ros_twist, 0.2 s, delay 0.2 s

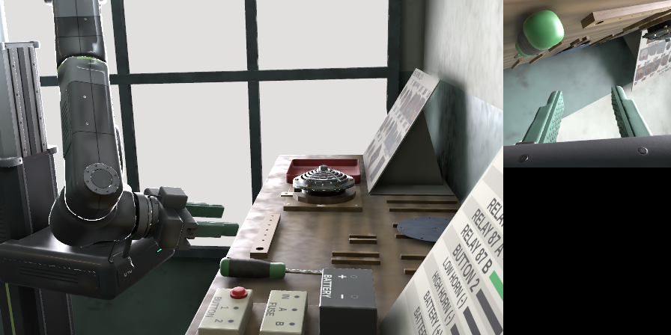R 446 -184 92, 61 76 -24, -72 65 23, 48. Base. Camera 819 -951 378, -37 90 -23, 93 38 -4

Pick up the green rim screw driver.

twist: {linear: {x: 0.025, y: -0.014, z: -0.093}, angular: {x: -0.56, y: -0.57, z: -1.03}}
gripper: {position: 0.048}
cmd_vel: {linear: {x: 0.000, y: 0.000}, angular: {z: 0.00}}
